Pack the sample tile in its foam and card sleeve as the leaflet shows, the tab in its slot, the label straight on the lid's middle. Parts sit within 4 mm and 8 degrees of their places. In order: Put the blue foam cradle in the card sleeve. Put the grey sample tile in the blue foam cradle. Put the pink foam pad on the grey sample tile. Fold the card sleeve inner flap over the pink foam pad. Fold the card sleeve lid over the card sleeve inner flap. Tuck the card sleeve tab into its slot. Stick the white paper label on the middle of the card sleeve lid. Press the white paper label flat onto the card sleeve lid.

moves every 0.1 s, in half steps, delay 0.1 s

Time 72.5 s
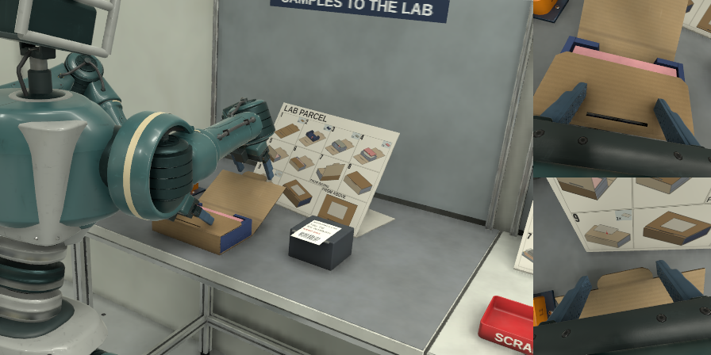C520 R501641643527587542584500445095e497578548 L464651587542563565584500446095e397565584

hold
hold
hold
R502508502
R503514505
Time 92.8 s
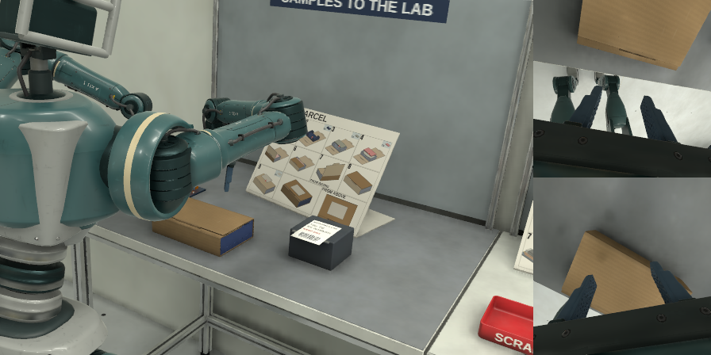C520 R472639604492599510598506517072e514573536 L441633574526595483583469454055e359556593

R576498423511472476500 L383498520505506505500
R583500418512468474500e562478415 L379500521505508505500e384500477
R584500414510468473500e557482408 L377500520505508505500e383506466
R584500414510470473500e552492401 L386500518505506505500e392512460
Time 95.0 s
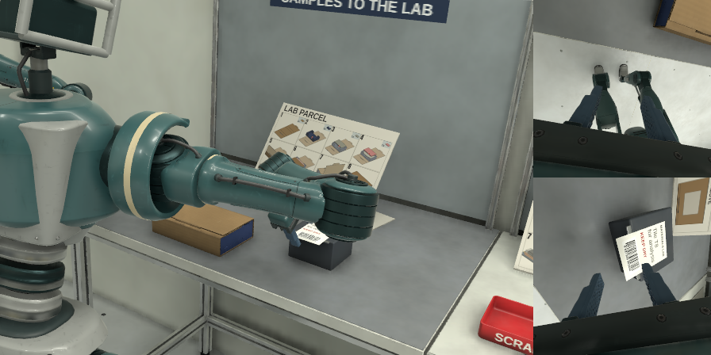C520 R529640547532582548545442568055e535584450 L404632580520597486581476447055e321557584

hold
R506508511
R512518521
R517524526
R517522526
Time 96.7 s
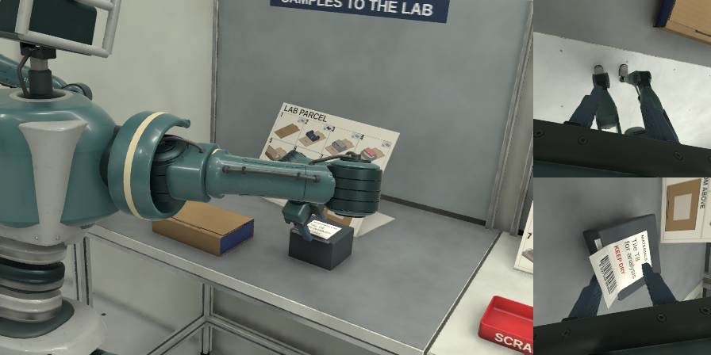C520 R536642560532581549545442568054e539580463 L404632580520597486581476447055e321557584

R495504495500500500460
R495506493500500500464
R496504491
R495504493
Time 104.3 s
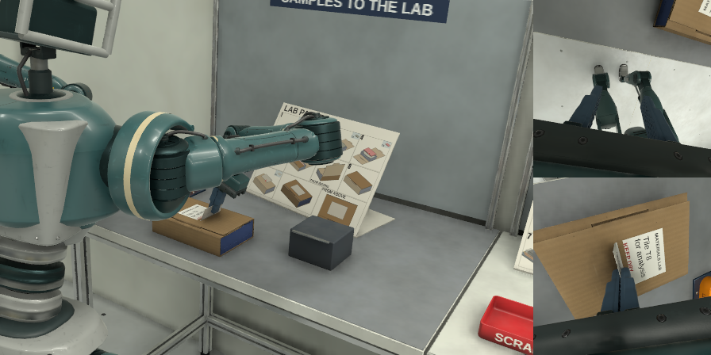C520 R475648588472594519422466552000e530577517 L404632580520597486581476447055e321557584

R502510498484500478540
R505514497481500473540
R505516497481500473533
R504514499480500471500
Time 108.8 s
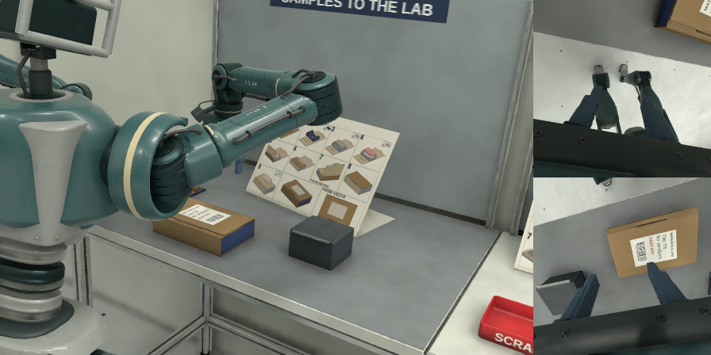C520 R483614574500600500417500555068e527557514 L404632580520597486581476447055e321558584

hold
hold
hold
hold
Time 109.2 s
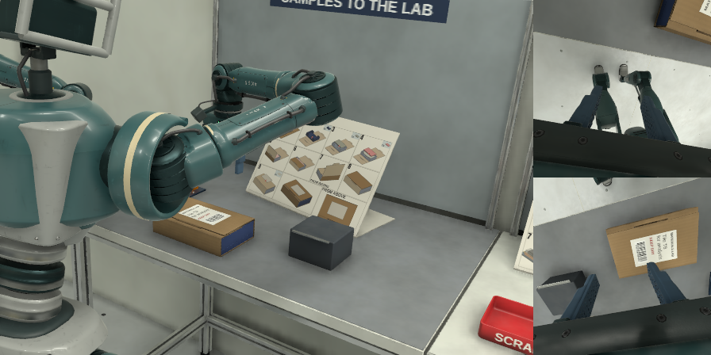C520 R483615574500600500417500555068e527557514 L404632580520597486581476447055e321557584

hold
hold
hold
hold
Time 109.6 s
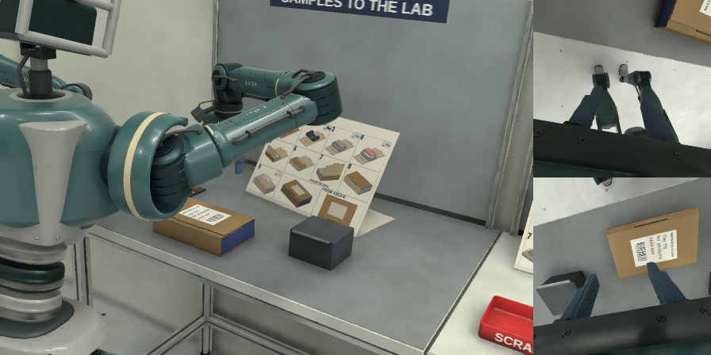C520 R483615574500600500417500555068e527557514 L404632580520597486581476447055e321557584

done
